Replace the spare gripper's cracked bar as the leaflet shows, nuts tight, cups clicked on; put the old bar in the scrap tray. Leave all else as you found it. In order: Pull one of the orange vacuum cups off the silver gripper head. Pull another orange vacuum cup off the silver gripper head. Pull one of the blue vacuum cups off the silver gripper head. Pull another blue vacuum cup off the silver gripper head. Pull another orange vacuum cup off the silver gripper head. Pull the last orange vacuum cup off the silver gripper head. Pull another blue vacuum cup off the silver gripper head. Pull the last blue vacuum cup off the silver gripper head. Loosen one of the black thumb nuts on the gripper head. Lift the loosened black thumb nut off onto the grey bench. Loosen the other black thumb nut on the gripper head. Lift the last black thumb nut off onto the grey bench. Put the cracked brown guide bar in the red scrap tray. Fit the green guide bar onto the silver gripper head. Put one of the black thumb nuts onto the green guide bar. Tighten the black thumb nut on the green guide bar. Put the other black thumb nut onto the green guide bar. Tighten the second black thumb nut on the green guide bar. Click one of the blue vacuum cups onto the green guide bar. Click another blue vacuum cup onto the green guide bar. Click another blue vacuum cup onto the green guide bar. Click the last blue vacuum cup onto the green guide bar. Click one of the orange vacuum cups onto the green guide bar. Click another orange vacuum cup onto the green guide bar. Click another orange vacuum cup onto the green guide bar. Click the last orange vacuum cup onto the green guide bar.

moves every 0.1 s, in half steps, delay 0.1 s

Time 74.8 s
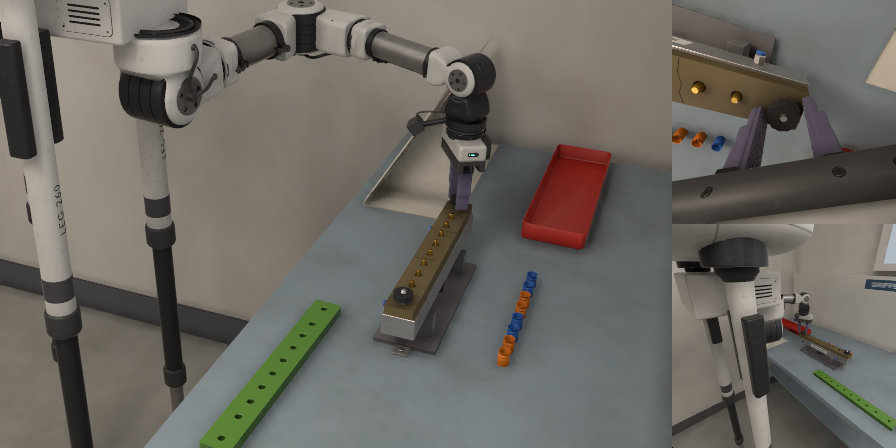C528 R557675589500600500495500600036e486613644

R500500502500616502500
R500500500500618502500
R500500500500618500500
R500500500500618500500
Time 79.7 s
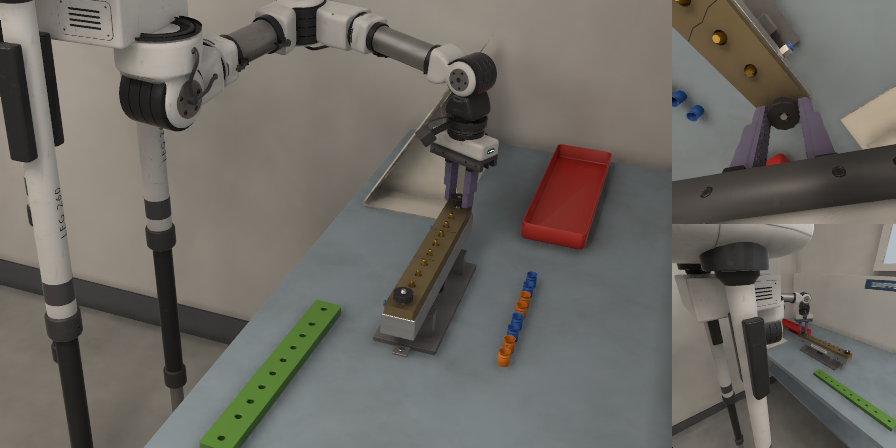C528 R557674589500600500425500566029e486608643

R498498500500382498500
R498498500500384498500
R500498500498394498500
R500498500500432498500
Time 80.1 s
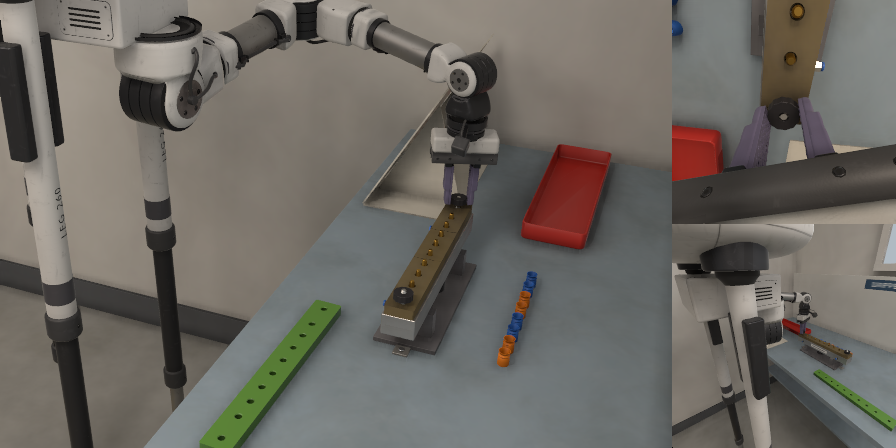C528 R557674589499600501400499492029e486605642

R500498500500472498500
hold
hold
R500498500500500498515
R500498500500500498508
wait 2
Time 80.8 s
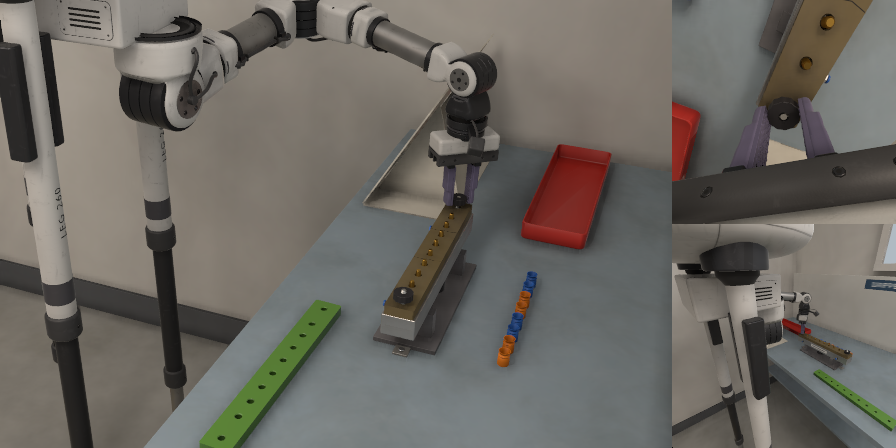C528 R557674589499600500404499471028e486604642

hold
hold
R500500500500510500500e498506502
R500502500500550500500e500512502
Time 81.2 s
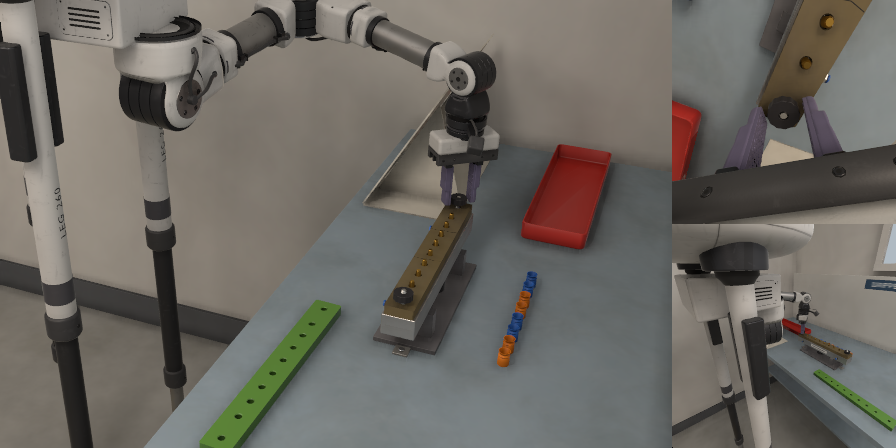C528 R557674589500600500404500471036e485603642

R500504500500590502500
R500502500502612502500
R500500498502616500500
R500500498500618500500
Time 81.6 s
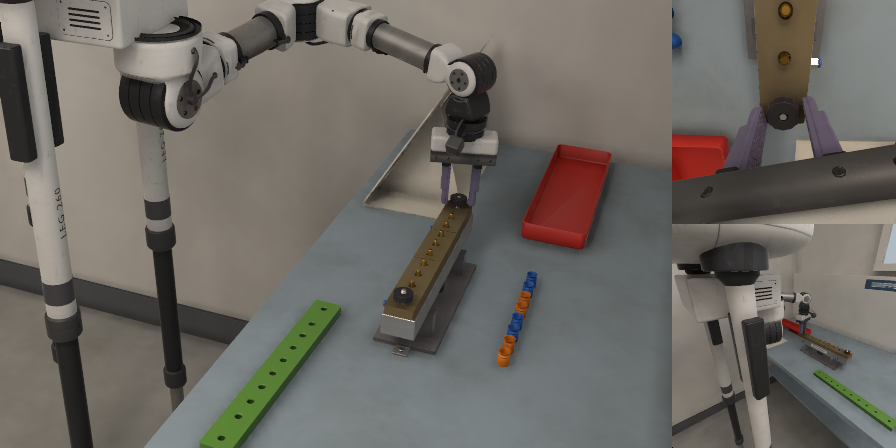C528 R557674589500600500402499521036e486606643

R500502500500618502500e499520504
R500500500500616502500
R500500500500616502500
R500500500500616500500
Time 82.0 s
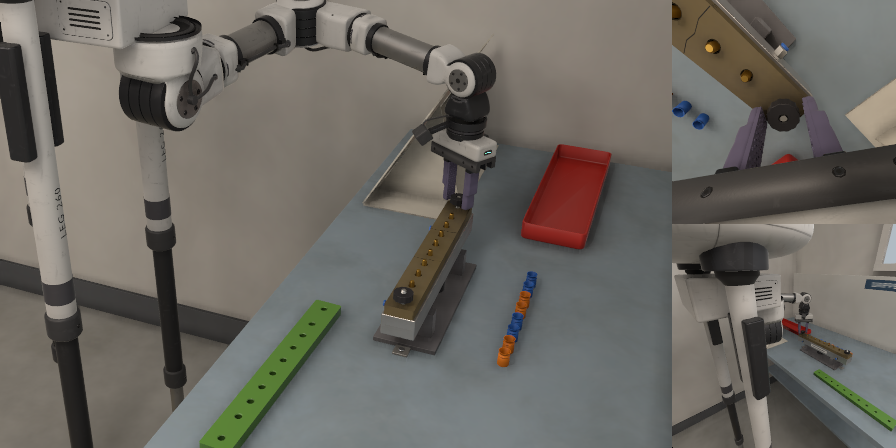C528 R557674588500600500448500585036e486609643

R500500500500618500500
R500500500502618500500
R500500502502616502500
R500500500500616502500
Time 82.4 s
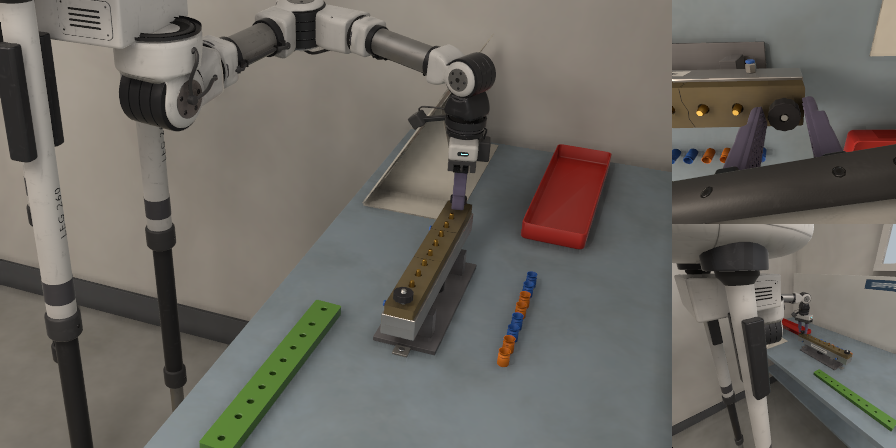C528 R557674588500600500525500597036e485610643

R500500500500616502500
R500500500500618502500e498512502
R500500500500618502500
R500500500500618500500
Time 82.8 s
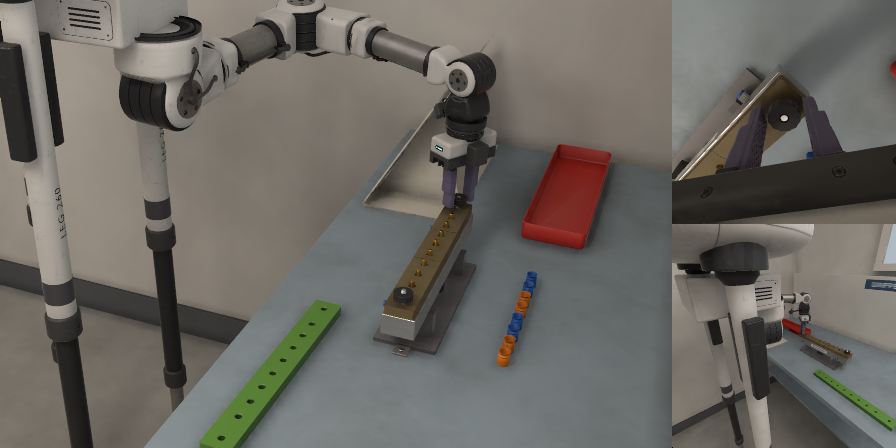C528 R557674589500600500587500549036e486611644

R500500500500616500500
R500500500502616500500
R500500500502616502500
R500500500502618502500
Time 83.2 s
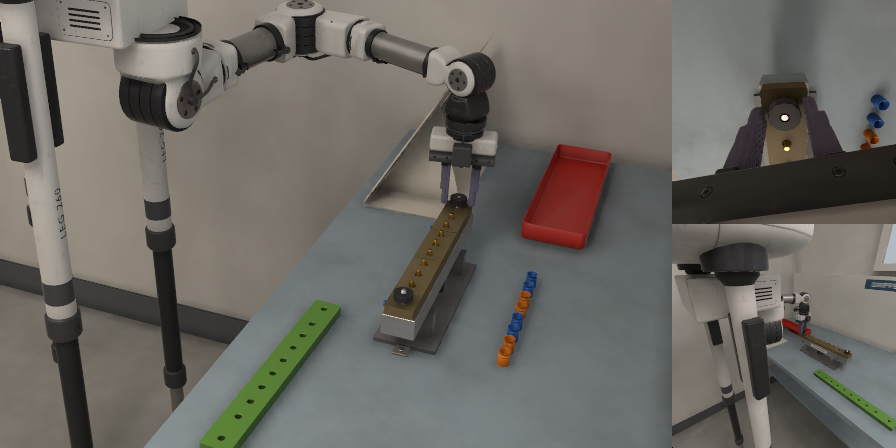C528 R557674589500600500596500471036e485613644

R500500500500618502500
R500500500500618502500e502512500
R500500500500616502500
R500502500500616500500
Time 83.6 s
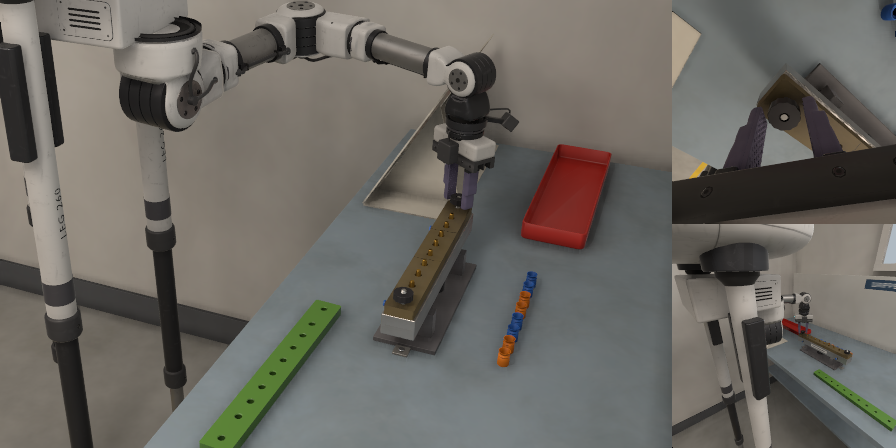C528 R557674589500600500545500411036e486614644

R500500500500606500500
R500500500502568500500
R500498500502528500500
R500500500
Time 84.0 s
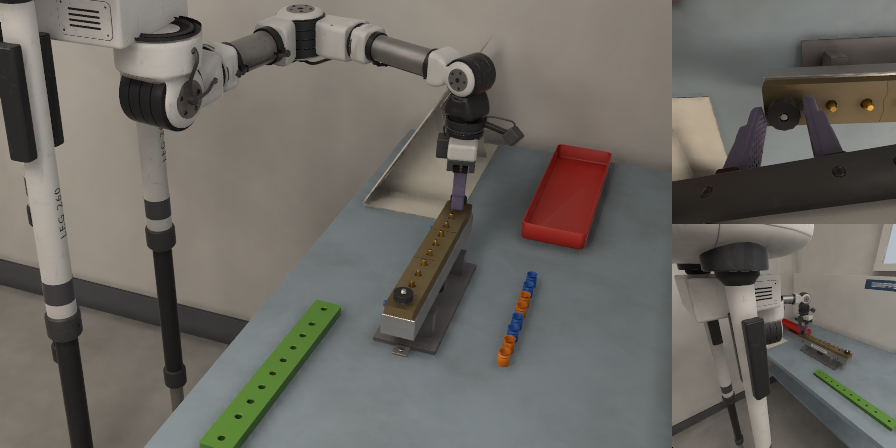C528 R557674589500600500479500402036e486615644

hold
R500500500500498500463
hold
hold
hold
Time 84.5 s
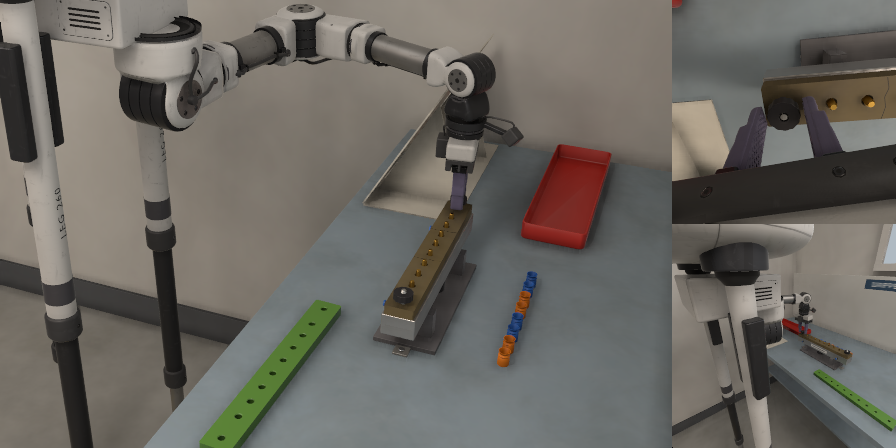C528 R557674589500600500477501403032e486615644

hold
R500500500500472500500
R500500500498430500500
R500500500498396500500
